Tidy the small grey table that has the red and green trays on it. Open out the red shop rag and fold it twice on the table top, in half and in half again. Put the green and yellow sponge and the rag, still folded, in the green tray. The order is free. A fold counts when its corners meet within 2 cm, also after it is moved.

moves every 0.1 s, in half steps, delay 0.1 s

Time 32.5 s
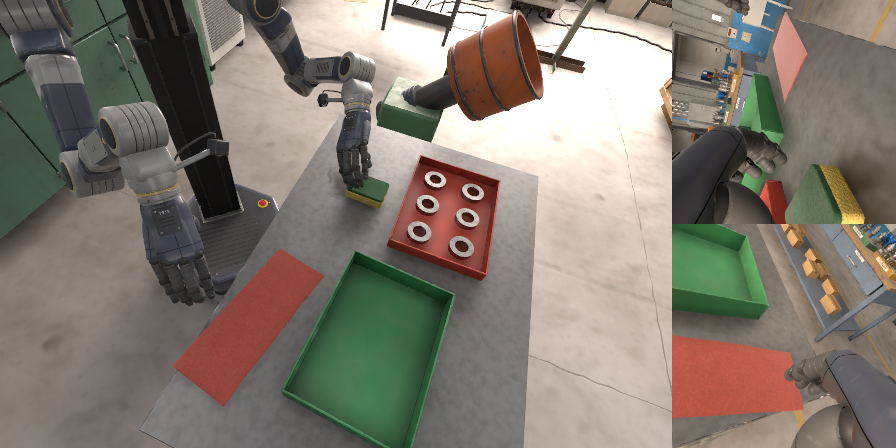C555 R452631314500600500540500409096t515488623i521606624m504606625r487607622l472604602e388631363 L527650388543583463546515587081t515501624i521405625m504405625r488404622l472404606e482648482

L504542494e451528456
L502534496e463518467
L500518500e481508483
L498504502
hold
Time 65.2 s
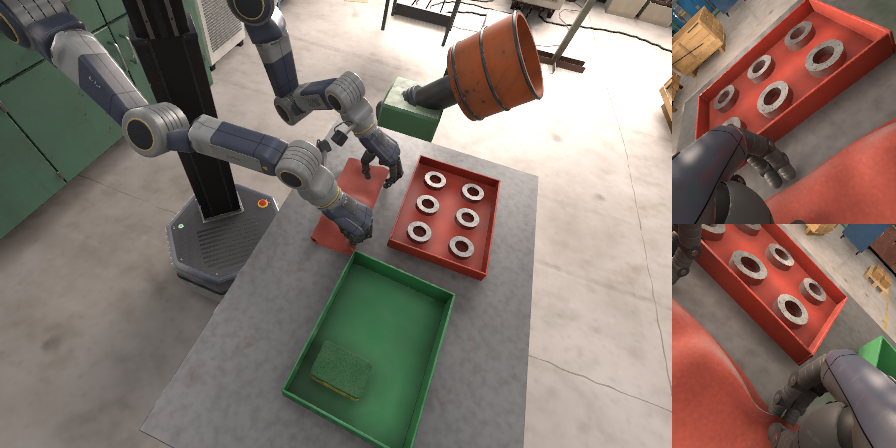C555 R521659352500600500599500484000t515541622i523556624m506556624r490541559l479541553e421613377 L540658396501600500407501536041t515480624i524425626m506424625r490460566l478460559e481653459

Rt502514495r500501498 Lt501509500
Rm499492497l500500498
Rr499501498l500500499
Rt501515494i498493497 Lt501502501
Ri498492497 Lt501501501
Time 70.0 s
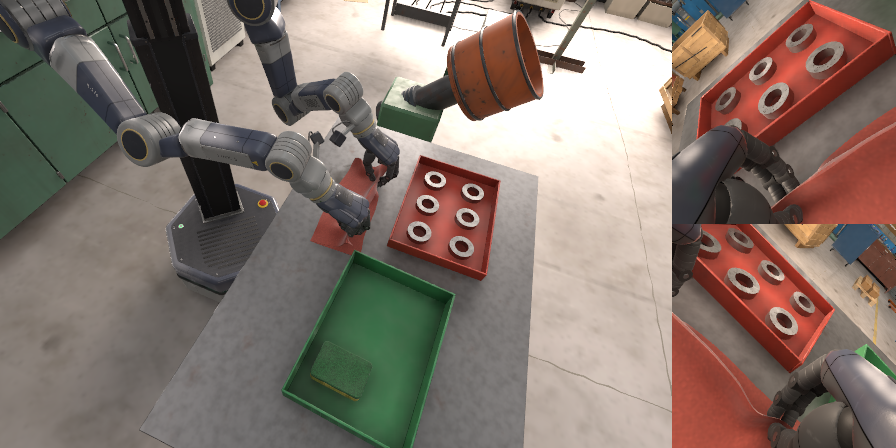C555 R520654353506600499598493484000t516541623i523555625m507555624r489543556l478542551e417618376 L540659396503600499407503536009t515465623i524441625m506441625r490459561l479460555e479654459

Lt500518501i500485500m500485500r500500502l500500502
Lt500515500r500500502
Lt500512500r500500502l500500502
Lt501509500r500500502
Ll500501501
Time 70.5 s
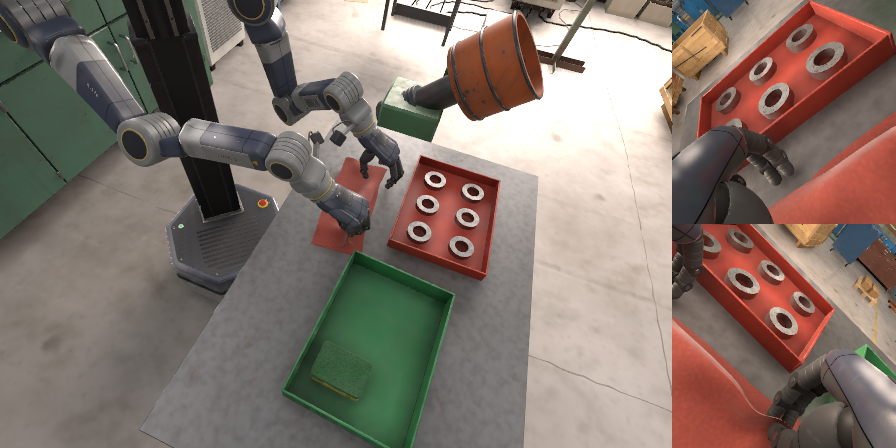C555 R520654353506600499598493484000t516541623i523555625m507555624r489543556l478542551e417618376 L540658396503600499407503536048t514485624i524422625m506422625r490459564l478460558e479654459

Lr500501501
Ll501501501
Lt501501501
hold
Lt501500501
R496498502500500498500 L496502502t501499501
R490492504500500496500 L496494502
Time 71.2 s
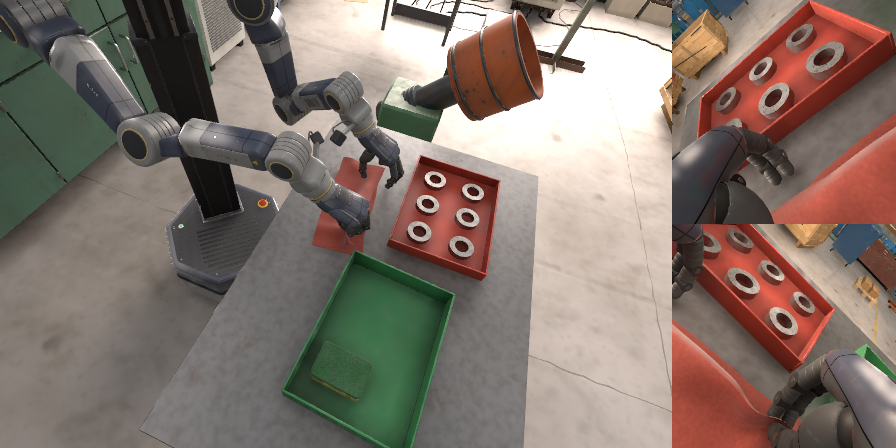C555 R520653353507600499598493484000t516541623i523555625m507555624r489543556l478542551e417618376 L540658396503600499407503536051t515488624i524421625m506422625r490460566l479461560e480653459

R482484509500500494500 L498486500t501499500
R478480511500500494500 L498478500t500498500
R476480511500500494500 L494476502
R474478515498500494500 L494474502500500502500
R470478515498500494500 L494472502
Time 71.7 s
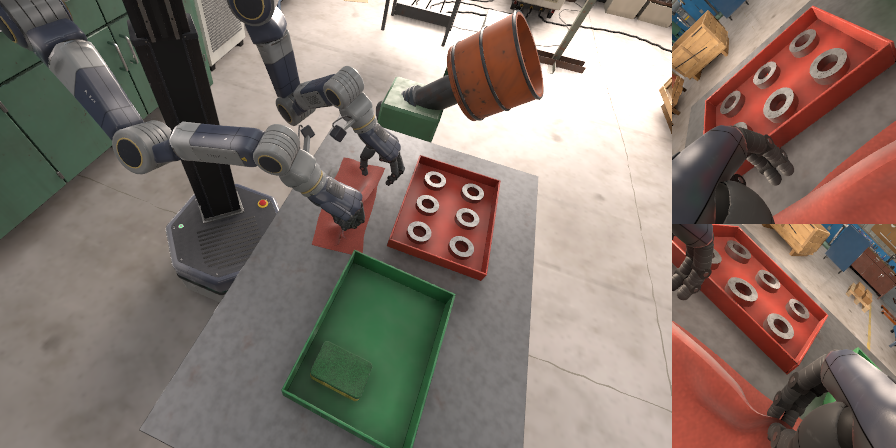C555 R517650355512599498598488484000t516541623i523555625m507555624r489543556l478542551e412624376 L539655396503600499407503536049t515486625i524421625m506422625r490460566l479461560e482653459

R468474515500500494500 L492470504500500504500
R468474515500498494500 L492470504502500504500
R480484511500500494500e484510495 L494480502502500502500
R492494504500500498500
hold
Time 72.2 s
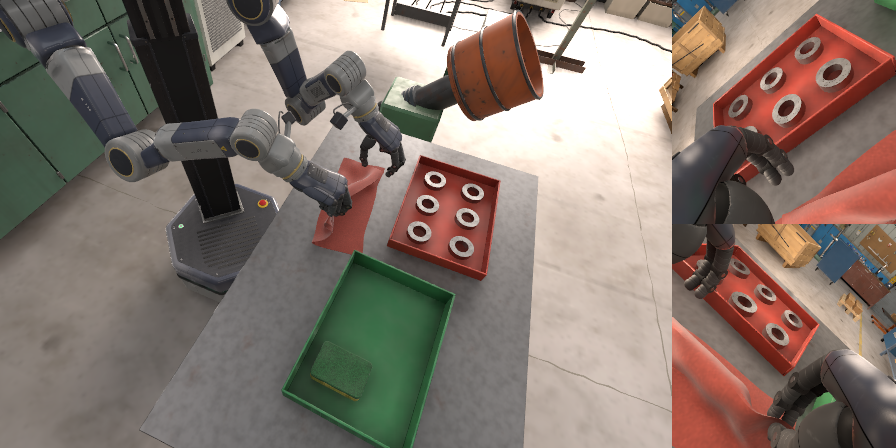C555 R510644358517598497597482484000t516541623i523555625m507555624r489543556l478542551e406630376 L538648396500600500407500536049t515485625i524421625m506422625r490460566l479461560e489650457

hold
hold
hold
L488512494498510494500t500498499i499501500m500501499
L480528487494520488500t500491499i499504500m500504499r500500499l500500498
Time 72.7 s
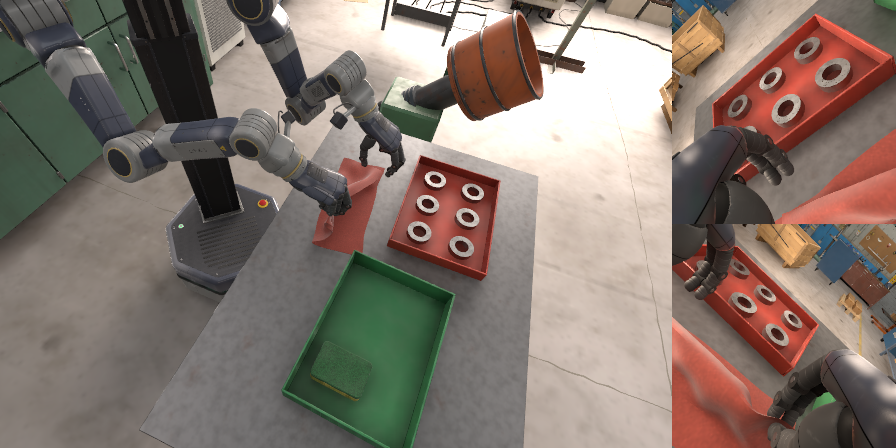C555 R510644358517598497597483484000t516541623i523555625m507555624r489543556l478542551e406630375 L538648396501600500407501537048t515485625i524421625m506422625r490460566l479461560e489650457

L480534487494522488500t500497499i500502500m500502500r500499500l500500499
L482532491496518492500t500491499i500505500m500505500r500500499l500499499
L488528494498512496500t500502500i500501500m500500501r500500501l500500501
L494524498
L496514500500502500500
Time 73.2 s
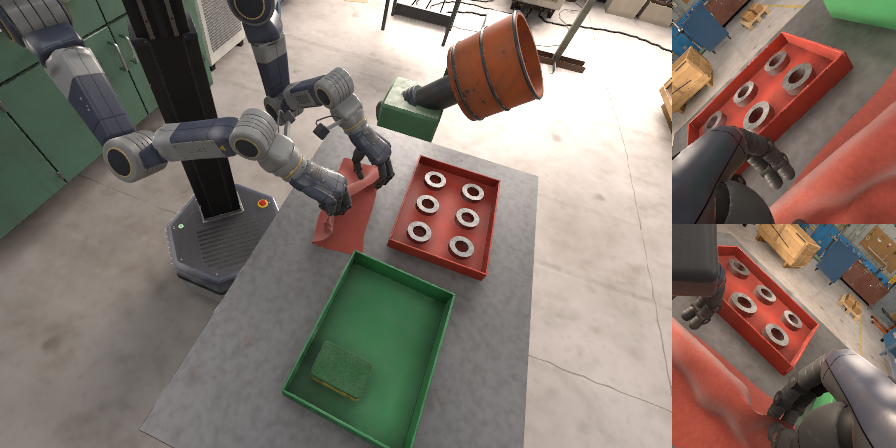C555 R510644358517598497597483484000t516541623i523555625m507555624r489543556l478542551e406630375 L534657393507600496414508551038t515479624i523426625m506426625r490460566l479461559e473655460

hold
hold
Lt499503501
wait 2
Lt500497500i500505500m500506499
Lt500496500m500506500
L498502502t500496500i500505500m500505500
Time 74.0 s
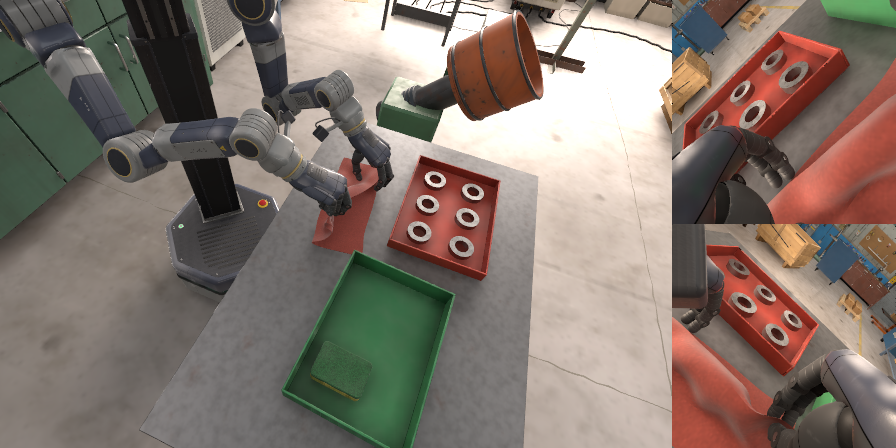C555 R510644358517598497597483484000t516541623i523555625m507555624r489543556l478542551e406630375 L534658393507600496415508552038t515479624i523426625m506426625r490460566l479461560e471655460

Lt500496500i500505500m500505500
Lt500496500i500505500m500505500
Lt500496500i500505500m500505500
Lt500496500i500505500m500505500
Lt500496500i500505500m500505500
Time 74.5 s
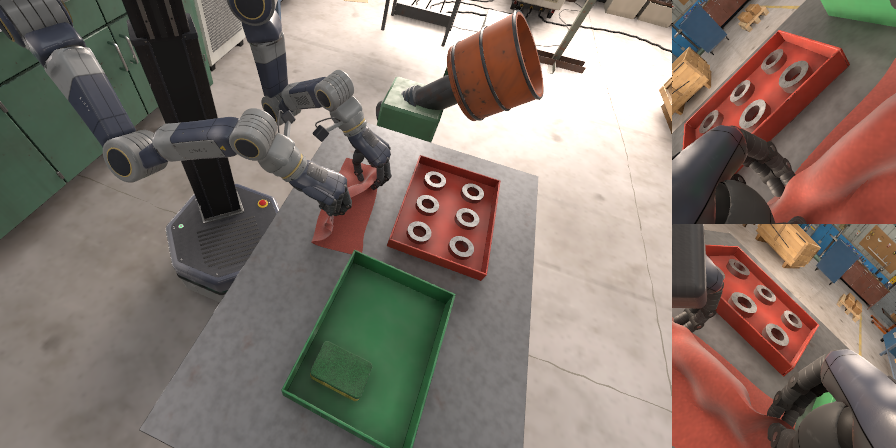C555 R510644358517598497597483484000t516541623i523555625m507555624r489543556l478542551e406630375 L534658393507600496415508552024t515474624i523435625m506435625r490460566l479461560e471655460

Lt500496500i500505500m500506500
Lt500496500i500505500m500506500
Lt500495500i500505500m500506500
Lt500495500i500505500m500506499
Lt500495500i500506500m500506499
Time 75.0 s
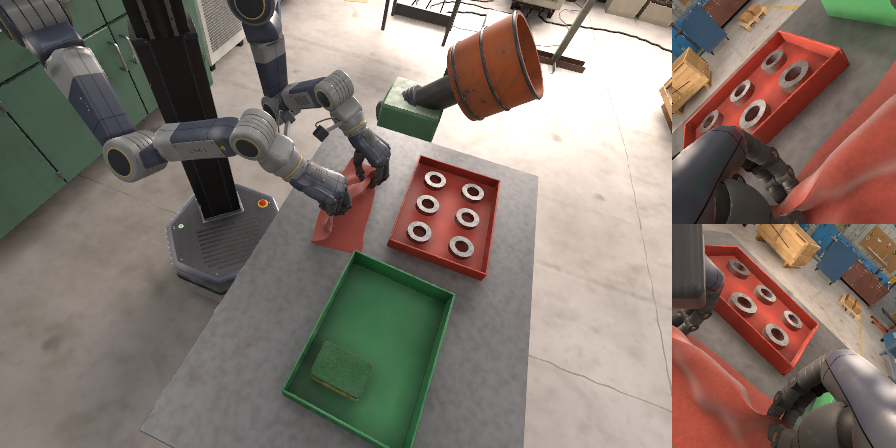C555 R510644358517598497597483484000t516541623i523555625m507555624r489543556l478542551e406630375 L534658393507600496415508552011t515469624i524442626m506443626r490460566l479461560e471655460

Lt500494499i500507499m500506499
Lt500499500i499508499m500506500
Li499504498m500507499
Lt501492498i498508497m499504498
Lt502482496i497511496m499507496r500500498l500499498
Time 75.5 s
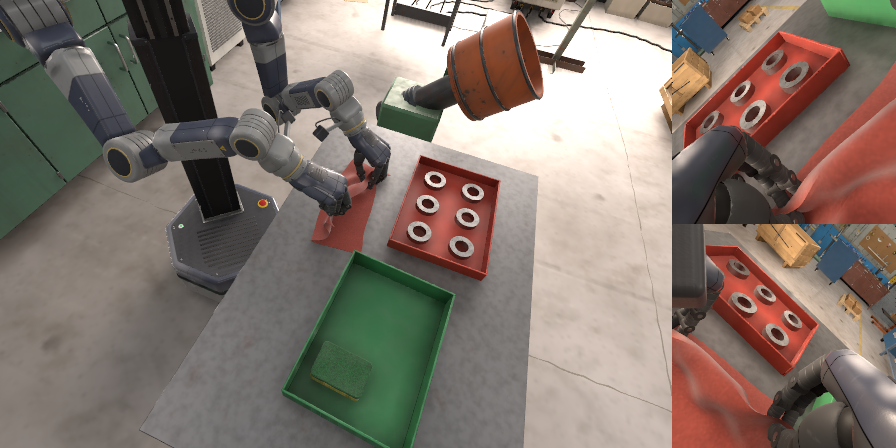C555 R510644358517598497597483484000t516541623i523555625m507555624r489543556l478542551e406630375 L534658393507600496415508552008t514470625i525444627m507449627r490460566l479461560e471655460

Lt503475492i497513495m498510494r500500497l501500497
Lt504476492i498509496m499510494r500500497l501500497
Lm499511494r500500497l501499497
Lr500500497l501500498
Lt503476491i497509496m497512494r500500497l500500498
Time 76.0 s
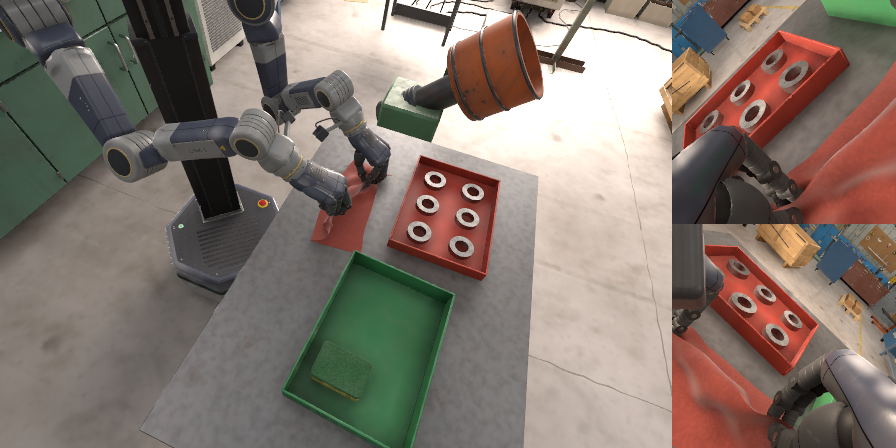C555 R510644358517598497597483484000t516541623i523555625m507555624r489543556l478542551e406630375 L534658393507600496415508552000t514466625i524452625m508449626r490460563l479461556e471655460

Lr500500497l500500498
Ll500500498
Lr500499497l500499498
Ll500499498
hold
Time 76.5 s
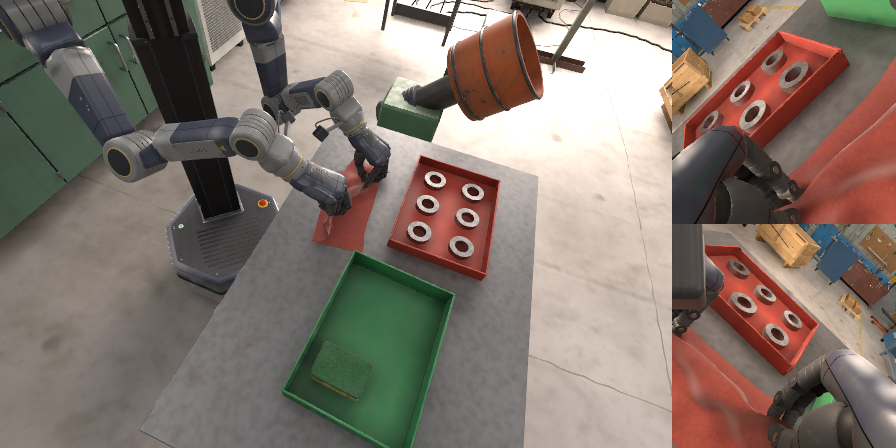C555 R510644358517598497597483484000t516541623i523555625m507555624r489543556l478542551e406630375 L534658393507600496415508552000t513466625i525453625m501450626r491460558l479460553e471655460

Lr499499499l500499499
hold
Lr499499499
Lr500498499
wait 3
L498500502
L498498502
L498496502
L498492502
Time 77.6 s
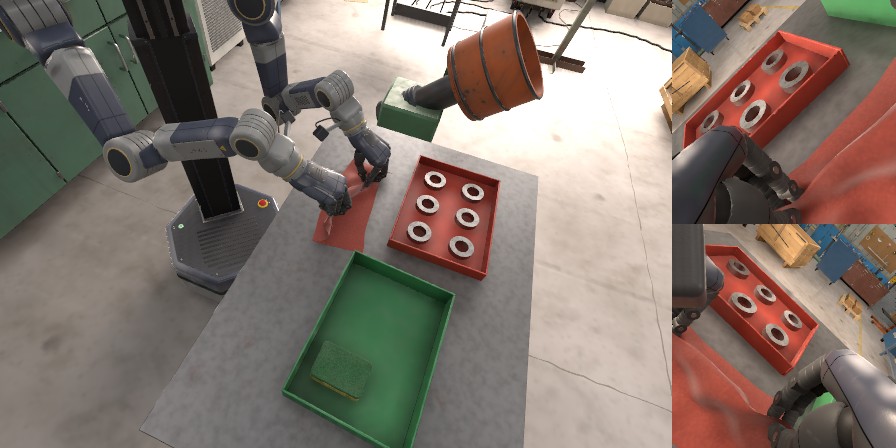C555 R510644358517598497597483484000t516541623i523555625m507555624r489543556l478542551e406630375 L534658393507600496415508552000t513466625i525453625m501450626r490457556l478459551e471655460

L498488500
L494482502498498498500
L484476508496494494500
L482480511496494494500
L488488506
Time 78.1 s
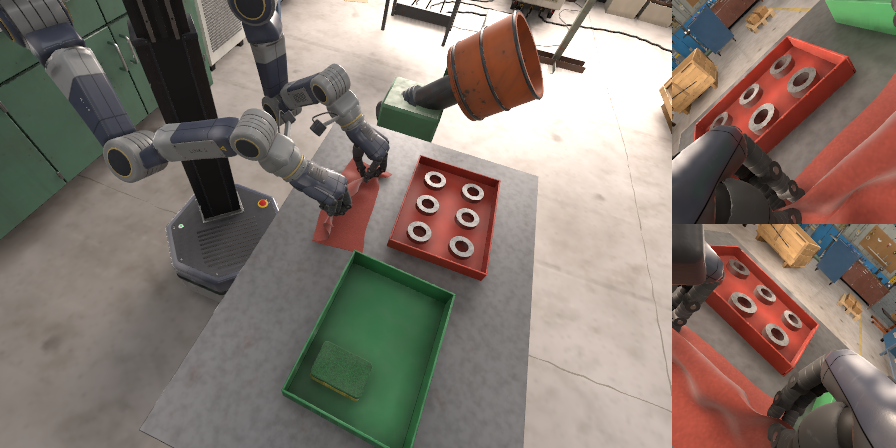C555 R510644358517598497597483484000t516541623i523555625m507555624r489543556l478542551e406630375 L532654394510599494414511549000t513466625i525453624m501450626r490457556l478459551e471655460

hold
hold
hold
hold
L484482510498494494500
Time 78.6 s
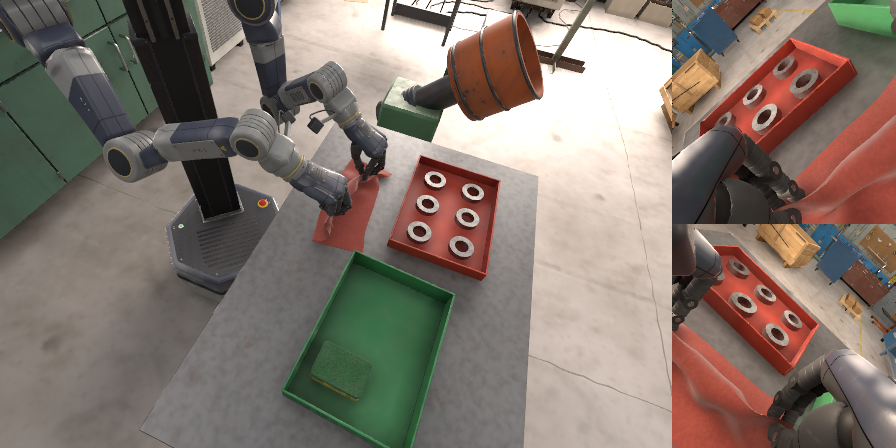C555 R510644358517598497597483484000t516541623i523555625m507555624r489543556l478542551e406630375 L532653394510599494413512549000t513466625i525453624m501450626r490457556l478459551e470655460

L473464519496490490500
L469458521496488490500
L473460521496490490500
R498500502 L482476513498494494500
L492492504
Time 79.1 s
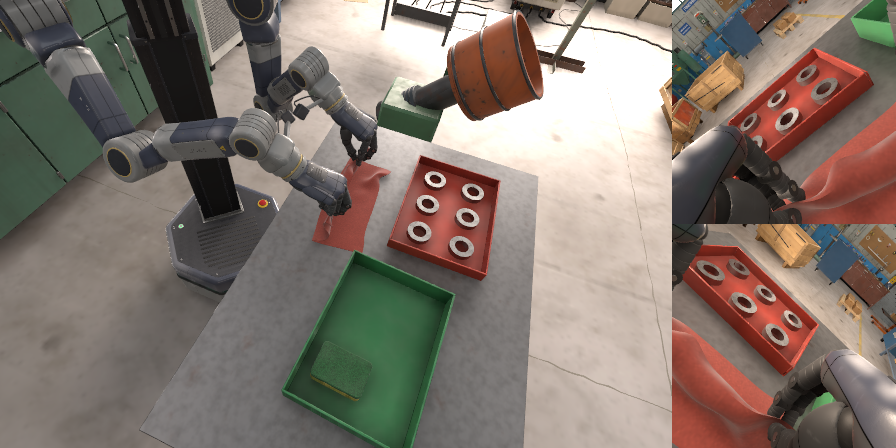C555 R510644358517598497597483484000t516541623i523555625m507555624r489543556l478542551e406630375 L526644399519598491411521541000t513466625i525453624m501450626r490457556l478459551e465656460

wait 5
L496498500
hold
hold
hold
hold
R498500500e498494502 Le490492504
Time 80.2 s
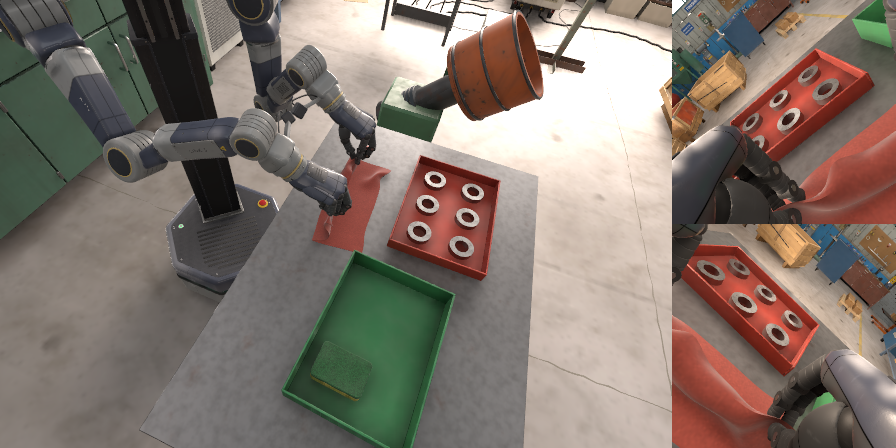C555 R510644358517598497597483484000t516541623i523555625m507555624r489543556l478542551e406630375 L526644399519598492411521540000t513466625i525453624m501450626r490457556l478459551e465656460

Re496488504 L498500500e472482505
Re494482506 Le454474501
Re492480506 L496500502e446468500
Re492476506 Le446464500
Re492476506 Le450460500
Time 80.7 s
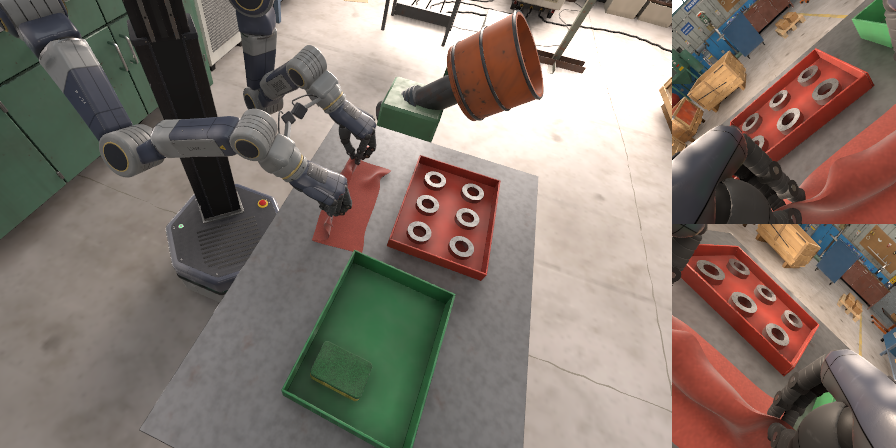C555 R510644358517598497597483484000t516541623i523555625m507555624r489543556l478542551e405626377 L526644399519598492411520540000t513466625i525453624m501450626r490457556l478459551e457650461

Re494476506 Le456462499
R498498502e494480504 L498498500e466468499
Re496486502 Le478478499
hold
hold
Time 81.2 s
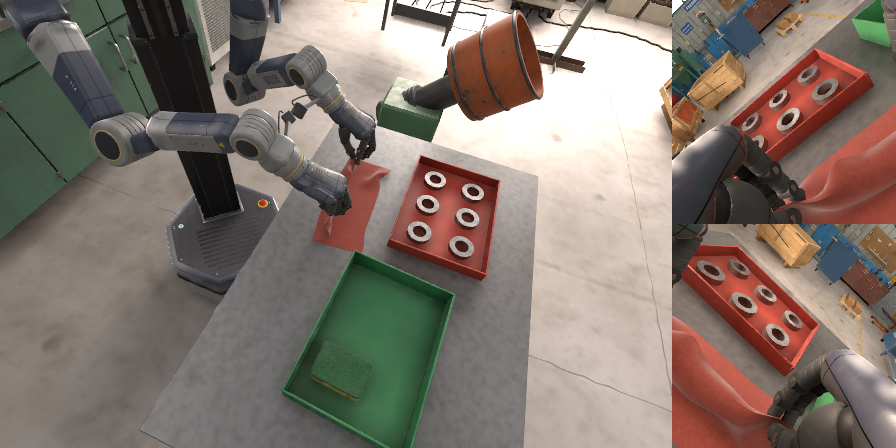C555 R510644358517598497597483484000t516541623i523555625m507555624r489543556l478542551e403621378 L526644399519598492411520540000t513466625i525453624m501450626r490457556l478459551e446641460

hold
hold
hold
hold
Le494496492
hold
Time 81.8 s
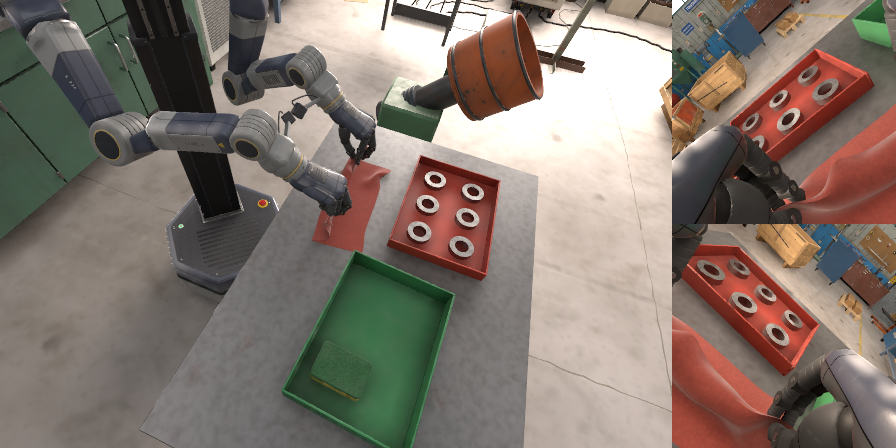C555 R510644358517598497597483484000t516541623i523555625m507555624r489543556l478542551e403621378 L526644399519598492411521540000t513466625i525453624m501450626r490457556l478459551e446641460

R482494505500500498500 L484494508500496500500e470492489
R450486512500500494500 L457488523498492500500e426480490
R427490518 L435492534498492500500
R421514523 L427514534500494502500
R429534524500500506500 L435534532504498506500e388434502
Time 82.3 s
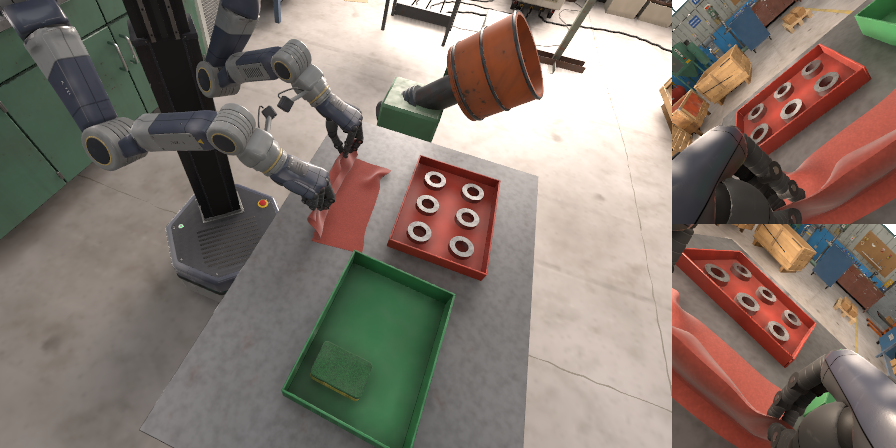C555 R497644362520598497597480484000t516541623i523555625m507555624r489543556l478542551e392629382 L514644405518598492409520535000t513466625i525453625m501450626r490457556l478459551e423632459

R443548520503500518500 L447548526508500514500e413440481
R456552515505500524500 L459552519509500522500e449458470
R466550513505500526500 L468552513509500524500e481482477
R476538511503500522500 L476540511509500520500
R488518506
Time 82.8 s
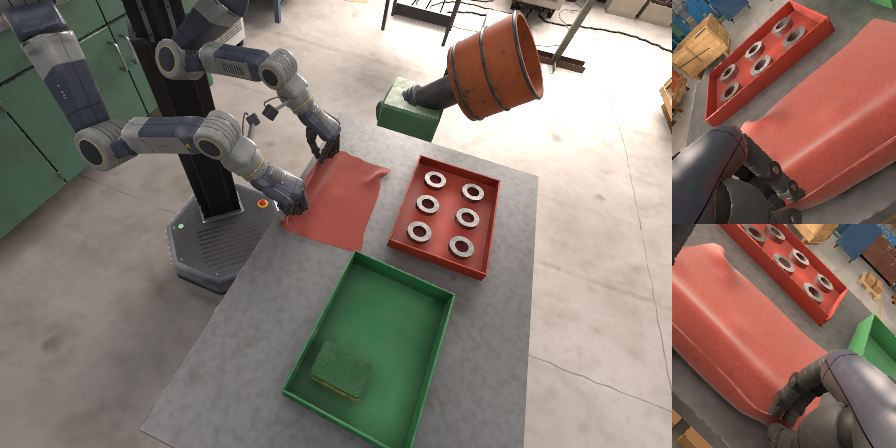C555 R485656366503600500599497484000t516541623i523556625m507555624r489543556l478542551e387632385 L503656409503600499407503536000t513466625i525453625m501450626r490457556l478459551e410623455

L496502504
hold
hold
hold
hold
Le508508510
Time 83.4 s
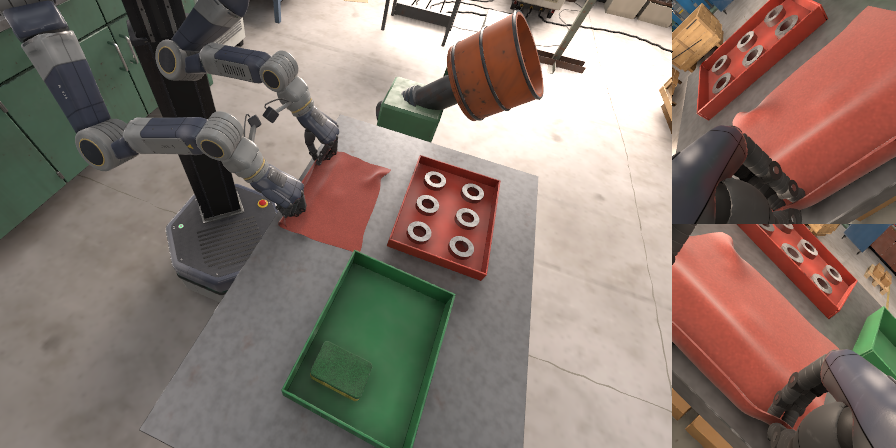C555 R485657366500600500599500484000t516541623i523556625m507555624r489543556l478542551e387632385 L502658410500600500407500536000t513466625i525453625m501450626r490457556l478459551e410623455

Le515514520
hold
hold
hold
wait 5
L500498502502500510500
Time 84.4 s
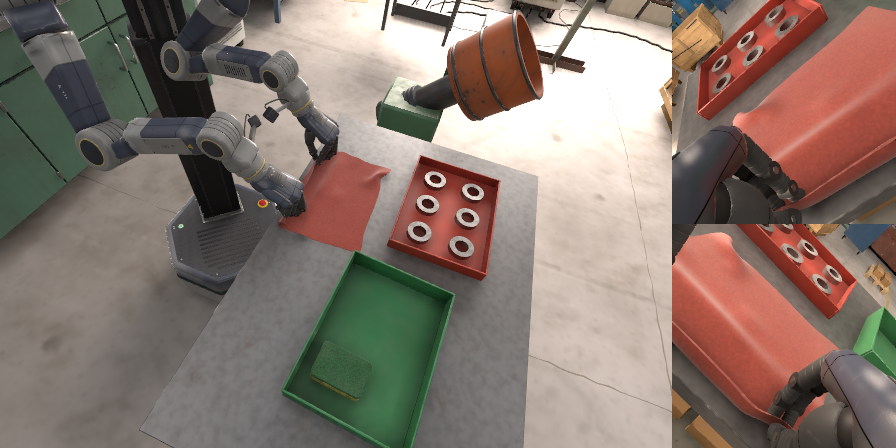C555 R485657366500600500599500484000t516541623i523556625m507555624r489543556l478542551e387632385 L502658410500600500407500536000t513466625i525453625m501450626r490457556l478459551e412624457

L502498500507500518500
L504498500507500518500
L502498502507500518500
L500498502504500512500
hold
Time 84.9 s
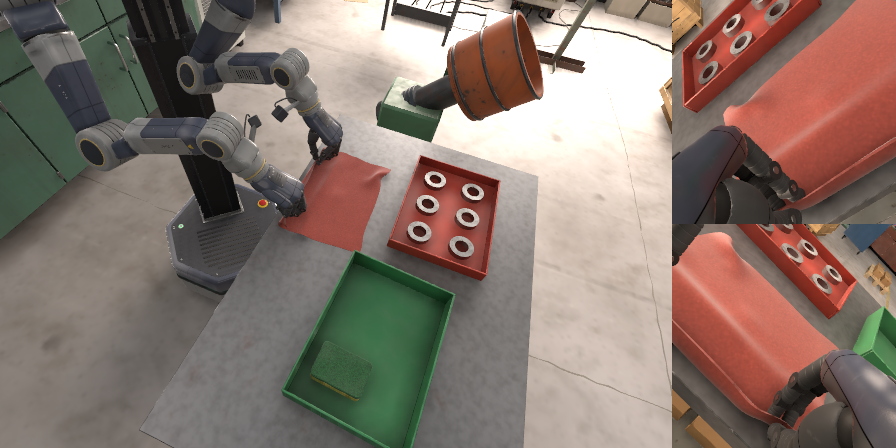C555 R485657366500600500599500484000t516541623i523556625m507555624r489543556l478542551e387632385 L502657410487599505408486536000t513466625i525453625m501450626r490457556l478459551e422632453

hold
hold
Le515508520
Le529516535
Le533516537
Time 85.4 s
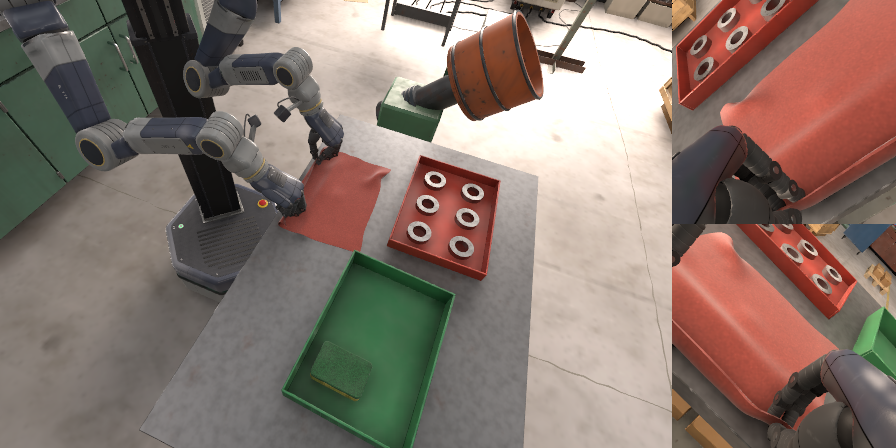C555 R485657366500600500599500484000t516541623i523556625m507555624r489543556l478542551e387632385 L502657410486599506408484535000t513466625i525453625m501450626r490457556l478459551e425633454

Le531514533
Le531512531
Le529512527
Le529510525
hold
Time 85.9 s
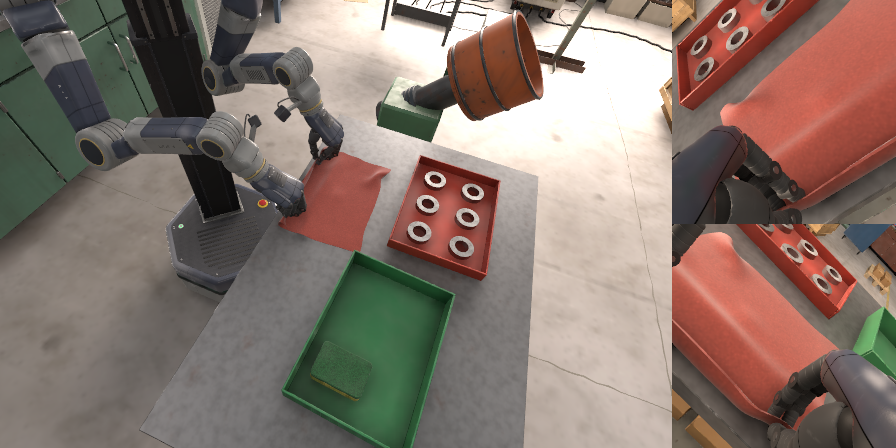C555 R485657366500600500599500484000t516541623i523556625m507555624r489543556l478542551e387632385 L502657410486599506408485536000t513466625i525453625m501450626r490457556l478459551e433637463

hold
hold
Le506502504
hold
hold
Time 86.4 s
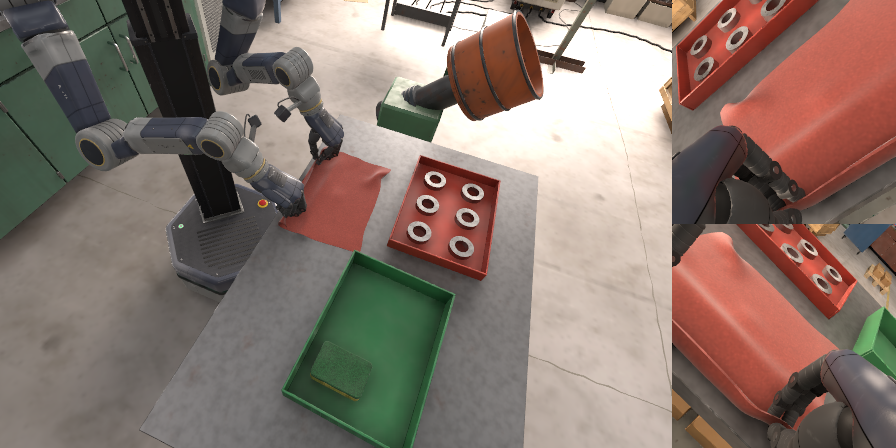C555 R485657366500600500599500484000t516541623i523556625m507555624r489543556l478542551e387632385 L502657410485599506408484535000t513466625i525453625m501450626r490457556l478459551e436638465

hold
Rt501510496i499495498m499496498r500500501l500500501 Lt504481494i497504499m504508495r500501501l500500501
Rt500496500i500506500m500506500r501497503l501498503 Lt503496498i499491501m505494498r500501502
Rt500483501i501515500m500516501r501497506l501497505 Lt502510499i500479501m502481499r500503506l501502505
Rt499479502i501517501m500517502r500499505l500499504 Lt501515500i500483499m501478500r500502506l500502504
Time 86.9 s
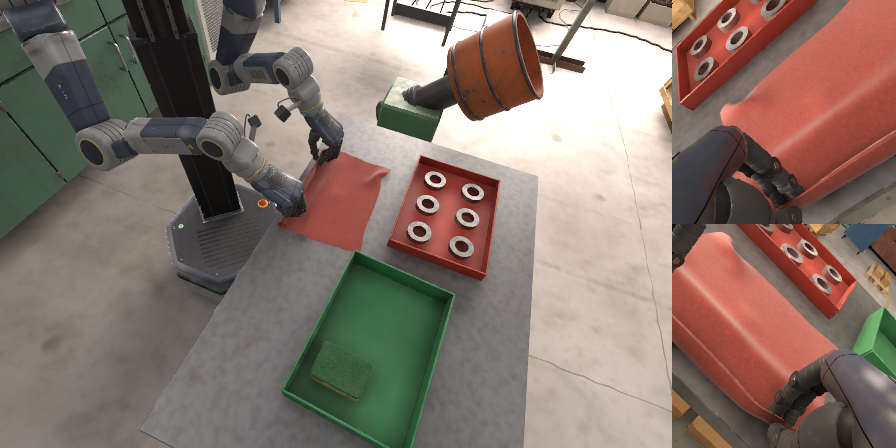C555 R485657366500600500599500484004t516540623i523559625m506558624r490541558l478540553e387632385 L502657410485599506408484535002t515464624i524447626m506446625r490458557l478459552e436638465

Rm500512501r500500504l500500503 Lt500516500i499482499m500483500l500501503
Ri500504500 Lt500507500i499491500m501493500r500500502l500500502
Rt500498500r500500502l501500502 Lr500500502
Rr500500502 Lr500500502l501500502
Rr500500502l500500502 Lr500500502
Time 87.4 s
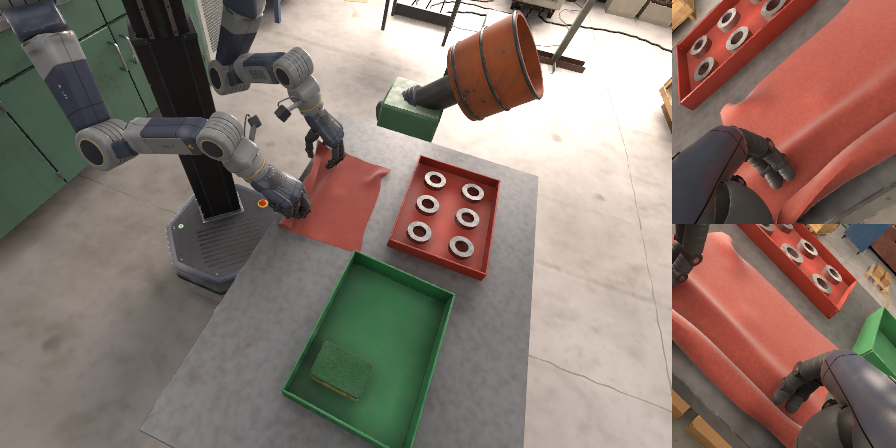C555 R485657366500600500599500484038t515520624i524573625m506574625r490540564l479540558e387632385 L502657410485599506408484535038t515480624i523427626m507426625r490460564l478460557e436638465

Rr500500502 Lr500500502l500500502
hold
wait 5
Le508502508
Le518504515
Le523506517
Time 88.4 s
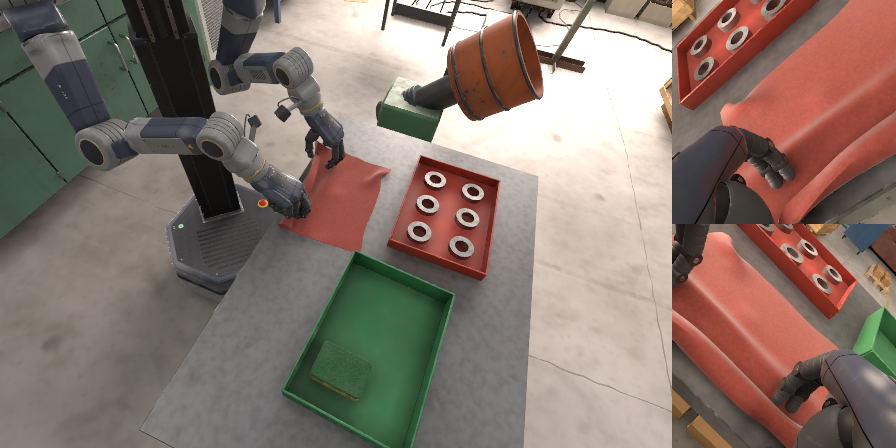C555 R485657366500600500599500484038t515520624i524573625m506574625r490540566l478540559e387632385 L502657410485599506408484535038t515480624i523427626m507426625r490460566l478460559e436638466

Le523504517
Le520504515
Le520504515
Le520504513
Le518502513
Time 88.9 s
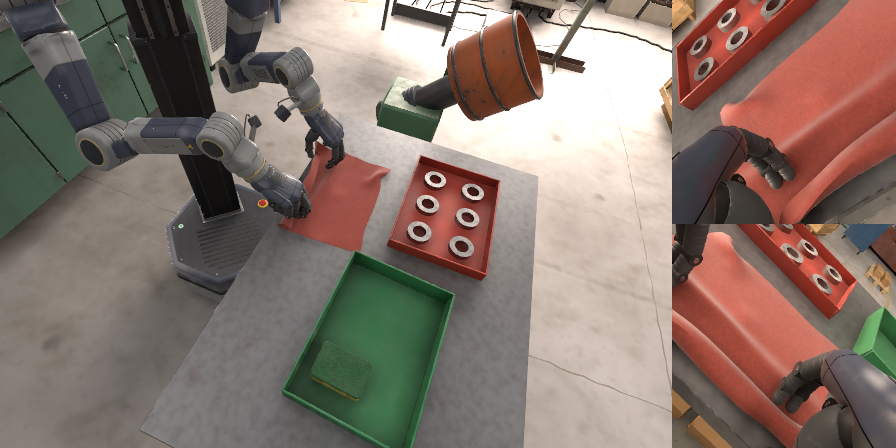C555 R485658366500600500599500484038t515520624i524573625m506574625r490540566l478540559e387632385 L502657410485599506408484535038t515480624i523427626m507426625r490460566l478460559e442639471

Le518502513
Le518502511
R494498502 L496498504498500494500
R488496506500500496500 L486496506493500482500e482482551
R478494509498500492500 L474496511491500474500
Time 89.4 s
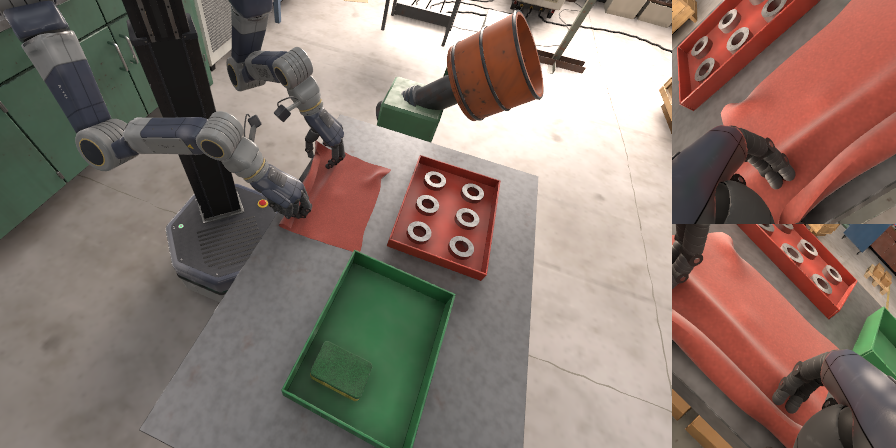C555 R484657366500600500599500484038t515520624i524573625m506574625r490540566l478540559e387632385 L502657410487599505408486536038t515480624i523427626m507426625r490460566l478460559e445639475

R470494511498500490500 L468494513489500472500
R466496513498500488500 L464496515489500474500
R464502513498500488500 L462502513491500482500
R464506513498500488500 L462506513494500486500
R464508513498500486500 L464508513495500484500
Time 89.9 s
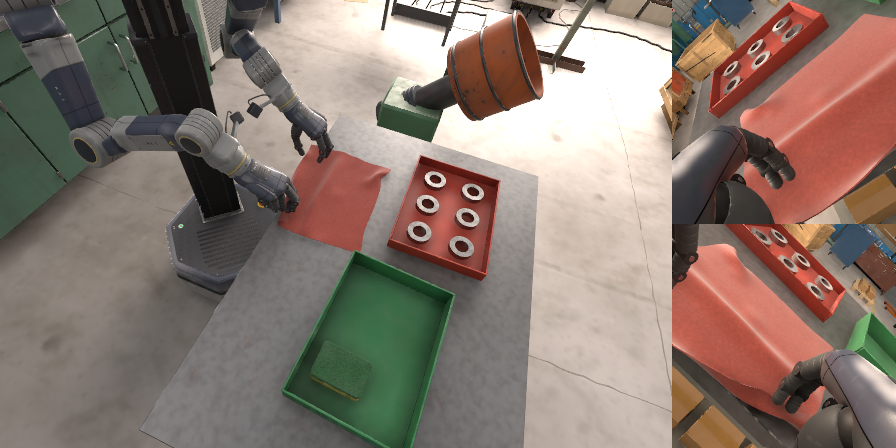C555 R477657369510599498598490484038t515520624i524573625m506574625r490540566l478540559e378638392 L495657413509600496407510536038t515480624i523427626m507426625r490460566l478460559e437627496

R466508513497498480500 L468508513493500480500
R472504511497498474500 L474504513491500476500
R480498509495500470500 L478498511489500472500
R484496506495500468500 L482496507487500468500
R486496506495500466500 L486496506487500468500
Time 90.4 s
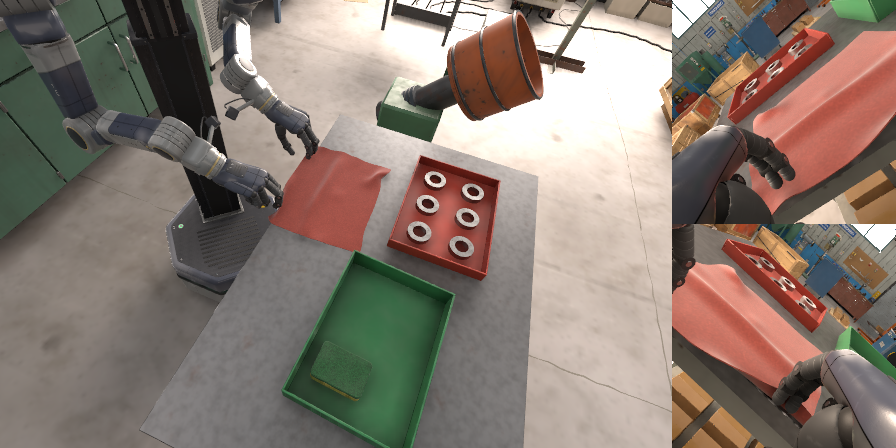C555 R470658372531595495594469485038t515520624i524573625m506574625r490540566l478540559e365642409 L488658416529595489411531534038t515480624i523427626m507426625r490460566l478460559e435616508

R486496504495500466500 L488496506487500468500
R486496504495500468500 L488496504489500468500
R486496504495500468500 L488496504489500470500
R488498502495500472500 L490494504489500474500
L494496502494500486500
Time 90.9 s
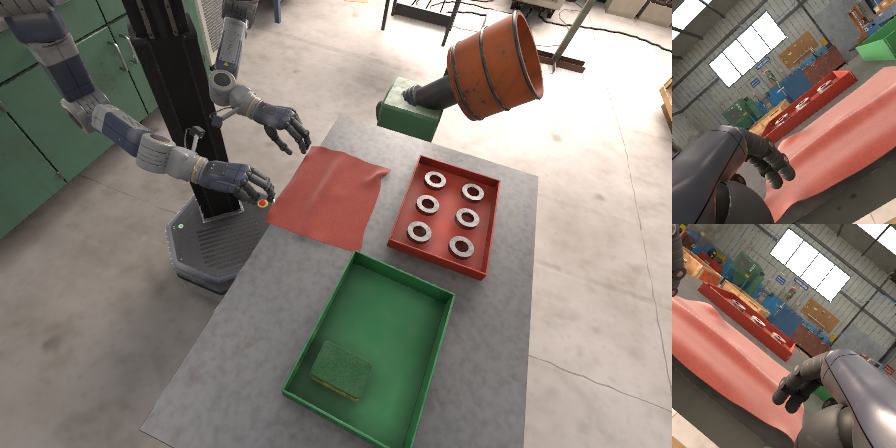C555 R467656373560579491578439487038t515520624i524573625m506574625r490540566l478540559e356641427 L485656417557579478426561529038t515480624i523427626m507426625r490460566l478460559e440614512

R500498502498500496500
hold
R500500502
hold
hold
hold
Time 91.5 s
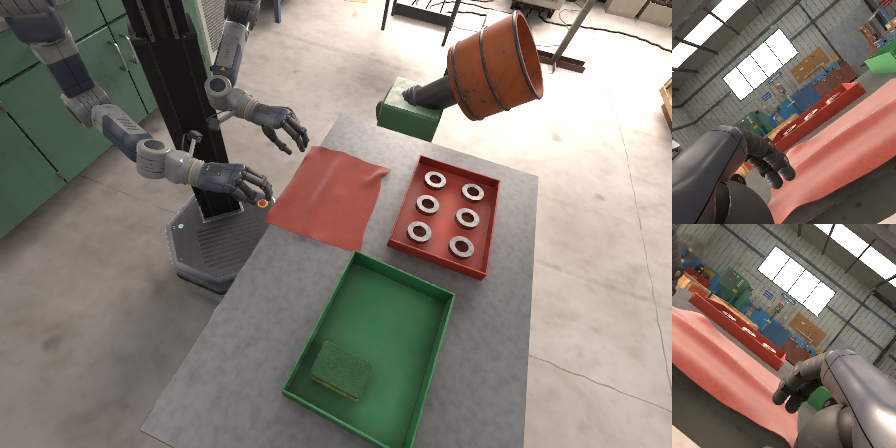C555 R467656373564576490576436488038t515520624i524573625m506574625r490540566l478540559e356641427 L485656417560577477428564528038t515480624i523427626m507426625r490460566l478460559e440614512

hold
L502500500
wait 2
L500500502
hold
L500500502500500498500
R500502500498504490500 L500502504496500490500
R500506500495510480500 L500506506493500482500
